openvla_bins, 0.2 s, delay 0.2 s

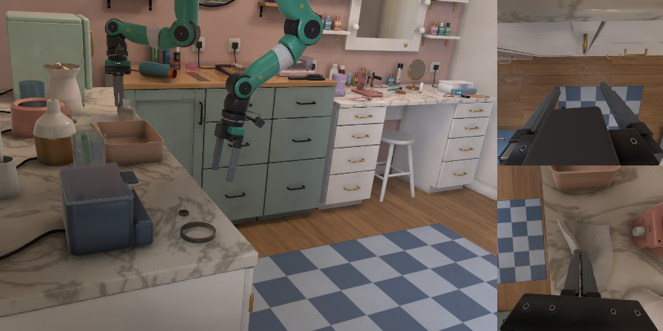R -432 -211 1536, 4 100 -2, -96 3 -28, 2. L -73 17 1291, -21 94 27, -50 -34 80, 80. Base. Camera 1349, 7 -93 -35

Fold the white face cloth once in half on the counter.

116 139 129 127 131 128 0 128 128 128 128 128 128 255 128 128 128
